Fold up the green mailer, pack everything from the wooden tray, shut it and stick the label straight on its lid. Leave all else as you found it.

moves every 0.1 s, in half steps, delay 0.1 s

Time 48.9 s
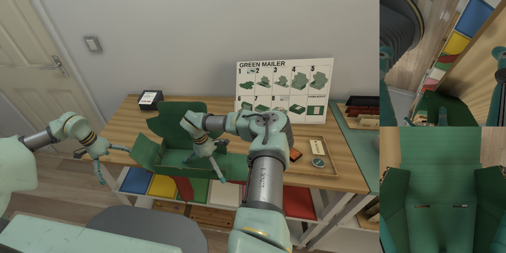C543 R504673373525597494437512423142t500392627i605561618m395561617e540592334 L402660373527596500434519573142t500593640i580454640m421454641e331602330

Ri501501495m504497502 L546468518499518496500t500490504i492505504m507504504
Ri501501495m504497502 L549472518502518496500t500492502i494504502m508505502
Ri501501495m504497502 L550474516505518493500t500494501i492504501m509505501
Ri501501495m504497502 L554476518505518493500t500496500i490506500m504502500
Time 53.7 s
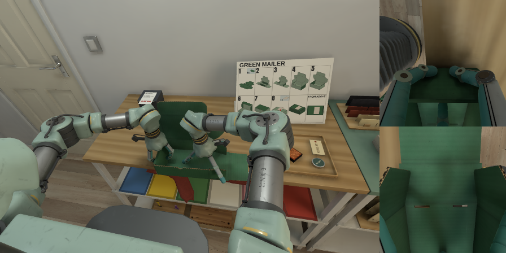C543 R504673373524597495437512423142t500392627i605560618m395561617e540592334 L448670383500600500465500593031t500522645i518491644m476487645e383601360

Ri500501495m505497503 L507484499t500491497i490503496m512507496
Ri500501495m505497503 Lt500490496i489503496m513508495
Ri500501495m505497503 Lt500489496i488503496m514509494
R507528490495500486500i500500496m505497504 Lt500488495i487502495m516510493
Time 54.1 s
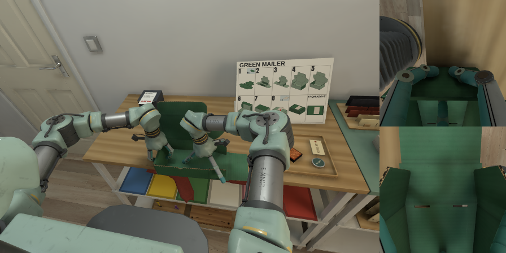C543 R504673373524597494437511423142t500390627i605561618m395561617e540592334 L448669383500600499464501593027t500521645i517493644m477487645e383600360

Ri500500496m505497504 Lt500487494i486503494m517510492
Ri500500496m505497504 Lt500485494i485503493m518511491
Ri500501496m505496504 Lt500485493i484503492m519511490
Ri500501496m505496504 Lt500484493i483504492m520512490
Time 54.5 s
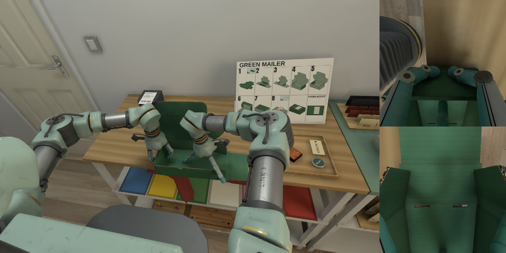C543 R504673373524597494437511423142t500390627i605560618m395561617e540592334 L448669383500600499464501593025t500520645i515494644m478488645e383600360

Rt500501501i500501496m505496504 Lt500483492i482504491m521513489
Ri500501496m505496504 Li481504491m521514488
Ri500501496m505496504 Lt500482491i480504490m522515487
Ri500501496m505496504 Lt500481491i480504490m522515487
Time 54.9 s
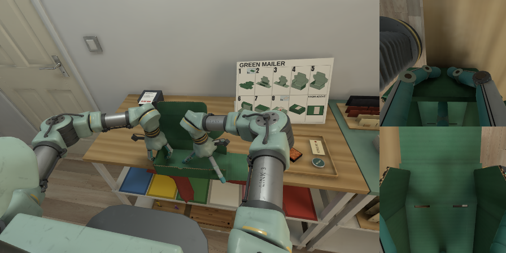C543 R504673373524597494437511423142t500390627i605561618m395561617e540592334 L448669383499600499464500593020t500517645i513495643m481489645e383600360

Ri500500496m505496504 Lt500481490i479505489m521514487
Ri500500496m505496504 L514490498501502499500t500482490i479505489m516510490
Ri500500496m505496504 L514490498t500481490i479505488m515509491
Rt500502501i500501496m505496504
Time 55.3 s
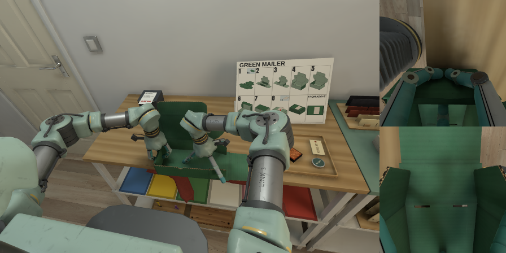C543 R504673373524597494437511423142t500390627i605560618m395561617e540592333 L448669383499600500464500593008t500513644i509498642m488495642e383600360

Ri500501496m505496504 Lt500481489i479504488m517510490
Ri500501496m505496504
Ri500501496m505496504 Lt500486492i486504492m513508492
Ri500501496m505496504 L510494496t500496498i496501498m504503498
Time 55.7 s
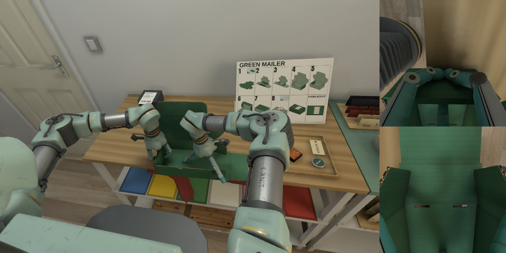C543 R504673373524597494437511423142t500392628i605560618m395561617e540592333 L447669383499600500464500593006t500512644i508499642m488494643e383600360

Ri500501496m505496504 L507496496t500501500i501499500m499500500
Rt500499500i500500496m505496504 L506498497t500501500i502498500m498499500
Ri500500496m505496504 L504492499t500499499i500498499m500500499
Ri500500496m505496504 L504464499t500499499i500498500m500499499
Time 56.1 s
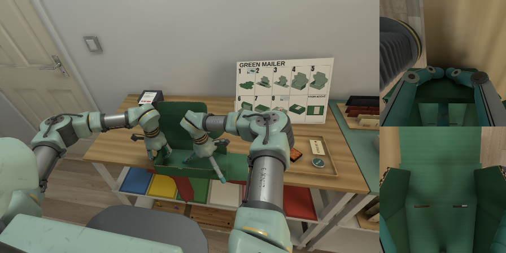C543 R504673373524597494437511423142t500391627i605561618m395560617e540592334 L448669383499600500464500593011t500515645i510499642m486493643e382600360

Ri500500496m505497504 L507432499t500507500i508493502m494496501
Ri500500496m505497504 L513410499t500517500i517486503m484490502
Ri500500496m505497504 L520414498t500519500i520483503m485491503
Ri500501496m505497504 L530444497t500516500i518484502m492494502
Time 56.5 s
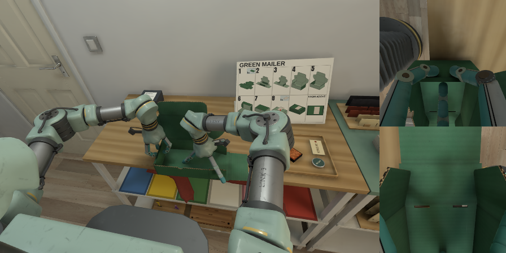C543 R504673373524597494437511423142t500390627i605560618m395561617e540592334 L449657382500600500465500594034t500527645i521491645m477488644e382594360

Ri500501496m505497504 L534480496t500507501i508493502m498498502
Ri500501496m505497504 L526514498t500498501i499500501
Rt500502501i500500496m505496504 L513530499t500495501i496504500
Ri500500496m505496504 L503526500i496504500
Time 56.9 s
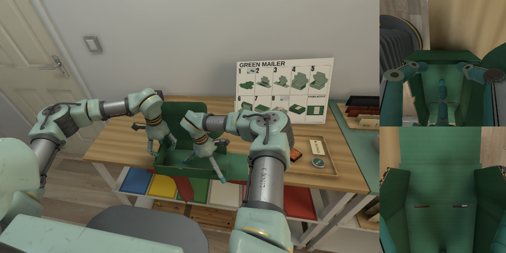C543 R504673373524597494437511423142t500390627i605561618m395561617e540592334 L454654382500600500465500594053t500535646i531481647m472484647e387590361

Ri500500496m506497504
Ri500501496m506497504 Lt500495499i494504499m507504498
Ri500501496m506497504 L499516501t500490497i488508496m513508495
Ri500501496m506497504 Lt500486495i483511494m517509493
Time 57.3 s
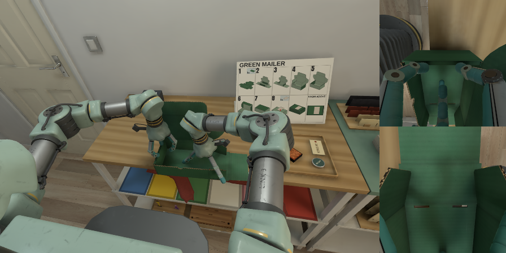C543 R504673373524597494437511423142t500392627i605560618m395560617e540592334 L454655382499600500465500594049t500533646i530481646m475486646e387591361

Ri500500496m506497504 Lt500489497i486509496m510506496
R506528492t500499499i500500496m506497504 Lt500504502i507497503m489494504
Ri500500496m506496504 Lt500509504i511494505
Ri500500496m505496504 Lt500510504
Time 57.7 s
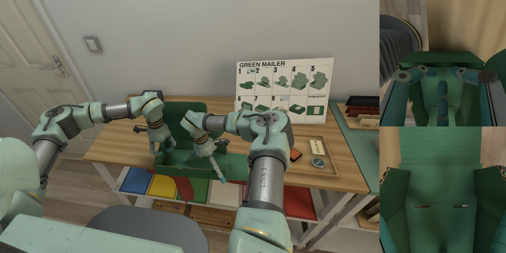C543 R504673373524597494437511423142t500392627i605560618m395561617e540592334 L454657382500600500465500594030t500524644i520488644m481489644e387592361

Ri500500496m505496504 Lt500509503i507497502
Ri500500496m506496504 Lt500509502
Ri500501496m506496504 Lt500509502i506498501m499499500
R505508490496500490500i499501496m506496504 Lt500509502i506498502
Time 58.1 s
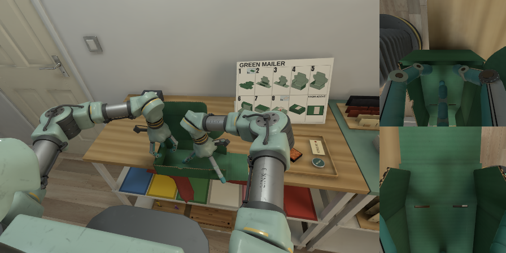C543 R504673373524597494437511423142t500392627i605560618m395561617e540592334 L454656382500600500465500594044t500529646i525484646m473485646e387592361

R503476492499500496500t500499499i499501496m506496504 Lt500509502i506499502
R526462493501500501500t500498499i500500496m506497504 Lt500510502i506499501
R563462491504498507500i501500495m504498501 Lt500508502i504500501
R597474490504496510500t500499500i495496505m503499502 L497482494t500502501i499500500
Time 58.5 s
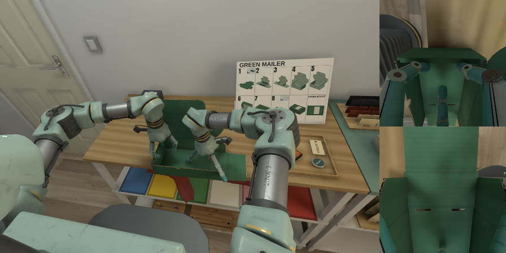C543 R507670372522597495437510423142t500391627i603561620m401557626e543589332 L454657383500600500465500594053t500537647i531483647m472484646e387592361

R615478489505498512500i493495508m503499502 L499460490t500498500i497501499
R618482492505498512500i494496507 L529460493t500495499
R615484492502500511500 L572484499t500495498
R617490501501498510500 L582530501t500496499
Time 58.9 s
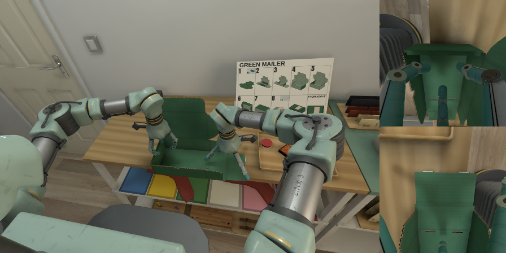C543 R527666371515599498438508422142t500390627i594554631m407554632e560587322 L456652382500600500465500594051t500535647i529484647m472484646e387589361

R628494513501498510500 L551574499
R620500531501496507500 L514596498
R597504549501496507500 L499594499
R558508572501496504500 L497576500
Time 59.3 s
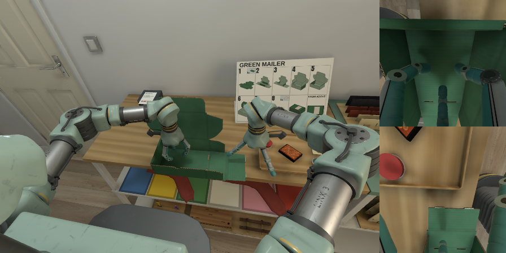C543 R551666374508600498439504421142t500391627i592554633m408553633e572587312 L466665382499600500465500594049t500532647i528484646m472484646e398596362

R522512592 L497558500
R498510583 L497536494
R491506549 L492524483
R495502518 L491522473i499500501
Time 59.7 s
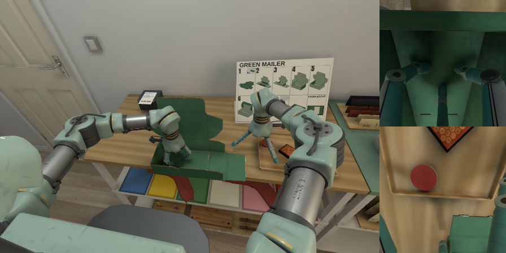C543 R555668389506600499440503420142t500391627i592554633m408553633e562591321 L466673382500600501465499594048t500532646i528484646m472484646e399603361

R497500503 L491522473m500499501
L492522477
L494522484t500497500i502495503m501496502
L492522488t500496500i502494503
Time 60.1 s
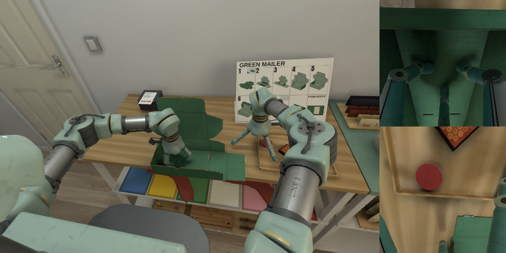C543 R555668391507600499439503420142t500391627i592554633m408553633e559592323 L466673380500600502465498594047t500535647i526488645m471488645e398603361

Lt500495500i503493503m501494502
Lt500495500i504492503
Lt500495499i504491503m502493502
Lt500495499i505491503m502492502
Li506490503
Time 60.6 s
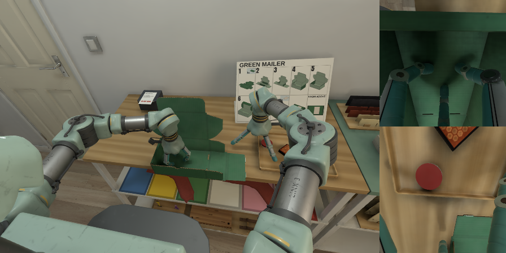C543 R555668391507600499439503420142t500391627i592554633m408553633e559592323 L466673380501600502465498594046t500533647i525488646m471487646e398603361

Li506489503m503491502
Lt500501500i507488503
R497498497 Lt500502500m503490501
L495522486t500503500i508487503
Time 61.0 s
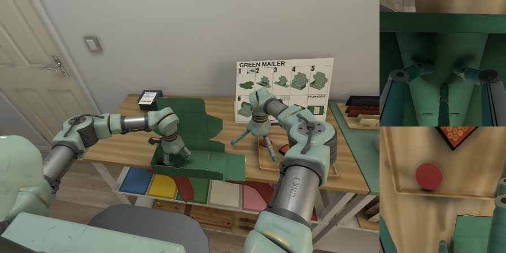C543 R555668391507600499439503420142t500391627i592554633m408553633e559592323 L466673381501600501464499593044t500529646i525487646m471487646e397603361

Lm504489502
Lt500503501i509486504
Li510486504
R492498500 Li510486504m501492502
R452498504499502493500 Lt500502501i510486504m500492502
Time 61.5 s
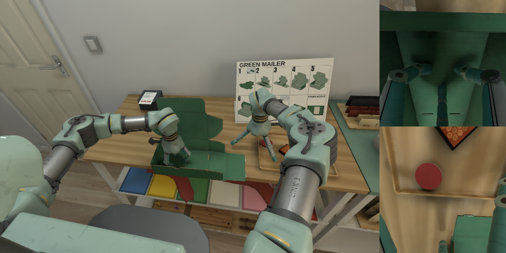C543 R555668391507600499439503420142t500391627i592554633m408553633e559592323 L466673380501600501464500593045t500532646i525485646m474484646e398603361

R408502506498504489500 Li511486504
R409504481499504487500
R446508447499504493500 Li511486503m499492501
R469504419501508499500 Li512487503m498493501
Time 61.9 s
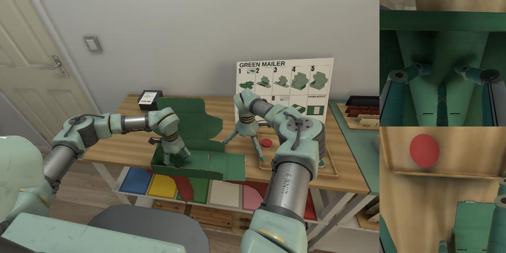C543 R543669391512599498438506422142t500391627i592554633m408553633e554591326 L466673380501600501465500594046t500532647i526484646m474483647e398603361

R463500415503512503500m495502495 Li513487503
R444500427501520504500m495503493
R427502445501528504500m495505492 Li513488504m497495502
R414502468501534504500m495505491
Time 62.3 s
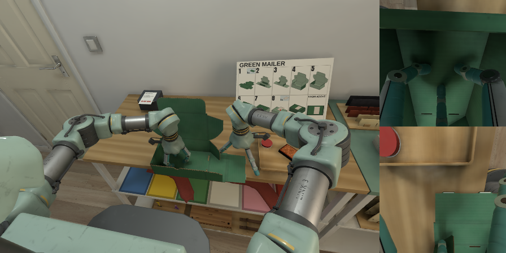C543 R536670376512599499432508427142t500391627i592554633m407552633e563590320 L466673380500600501465499594047t500532647i527483646m475482646e398603361

R407500490503536503500m495505490 Li513489504m496496502
R425500522501526501500m495505489 Lt500502500m495496502
R451500547m493505487 Li514489504m495497502
R477500543m491505485 Lm494497502
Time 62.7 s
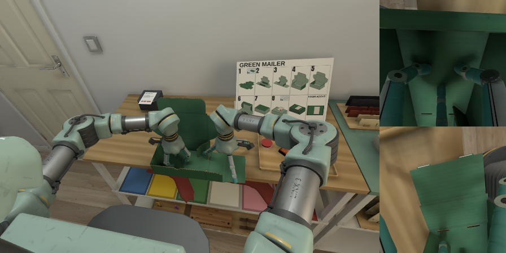C543 R520670374510599498418507443142t500391627i592554633m406555631e558592324 L466673380500600501465499594047t500532647i527483646m475482646e398603361

R493498520m491504485 Lm494497502
R519494482503496500500m490502484 Li515489504m494497502
R546492455501490499500m489502483
R579488462499480499500m493500488 Lt500500501i516489504m493498502
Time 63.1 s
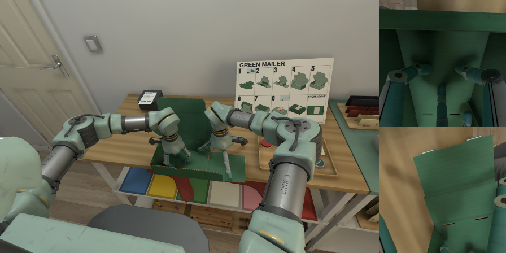C543 R518671378510599498418507443142t500391627i592554633m402560625e554593326 L466673380500600500465500594048t500533647i526483646m474483646e398603361

R602488490496470498500m496499491
R610484505496472498500m499498496 Lt500499500i516490504m492498502
R602484496497480497500m506497506 Li517490504
R581484450m507497508 Lm492499502
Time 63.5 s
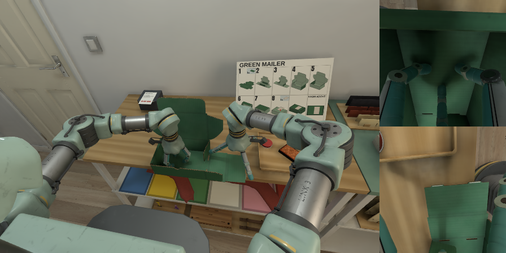C543 R535669374511599498429507430142t500391627i592554633m396559620e565589318 L466673380500600501465499594048t500533647i526483646m474483646e398603361

R561484404499502499500m506498506
R532490375500512500500 Lm491499502
R507496374501518501500 Lt500498500i518490504
R484504379503522503500m498501497 Li518490504
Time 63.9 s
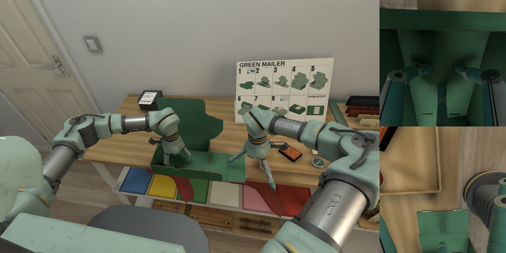C543 R548666359512599498429507430142t500391627i592554633m407554632e578587305 L466673380500600500465500594048t500533647i527484646m474483646e398603361

R468510385503522503500 Lm490499502
R437516414501520501500
R411516454500514500500 Li518490504
R422516504499508499500 Li519490504
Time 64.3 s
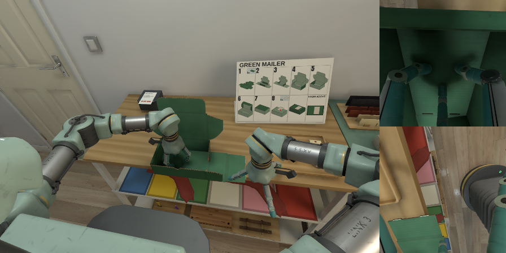C543 R543668338510599499420508440142t500391627i592554633m408553633e586589293 L466673380500600500465500594048t500533647i527484646m472484646e398603361

R454512542499500499500m496502495 Lt500498499
R487508572497492500500m496502495e464496552
R496502585497482500500m495503494 Li519490504
R485496590499478501500m494503493 Lt500501500
